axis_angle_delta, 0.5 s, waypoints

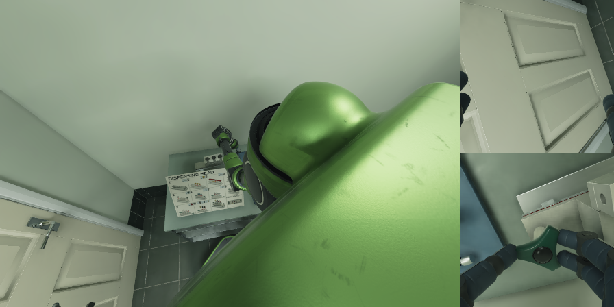R 449 -548 122, 2 -2 -100, 80 59 1, 36, tips 0 -26 145, 12 26 146, -12 26 146. L 427 421 208, 68 18 -71, -68 -18 -71, 126, tips 0 75 145, 12 -74 147, -12 -74 147. Base. Head -52 55. Camera 78 -58 1014, 35 -45 -82, -79 -61 0

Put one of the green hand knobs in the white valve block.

right position: -0.3 0.1 0.0; rotation: 0.01 -0.01 -1.00 25.0; gripper: 2.1; thumb: 0.0 2.5 -1.0; index: 0.0 -2.2 -0.8; middle: 0.0 -2.2 -0.8
left position: 0.0 0.0 0.0; rotation: 0.64 -0.75 -0.15 0.2
base: 0.0 0.0 0.1
head: 0.1 0.0
